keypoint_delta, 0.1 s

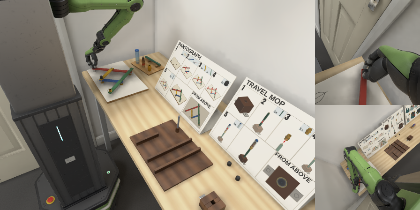R -402 700 1235, 0 100 0, -88 0 47, 8, tips 15 35 124, 24 57 125, 6 58 126, -10 42 56. Base. Camera 755, 0 64 77, 100 0 0

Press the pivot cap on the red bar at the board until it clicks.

R500499500496501502504501498t500500500i500500500m500500500r500500500 B500500500
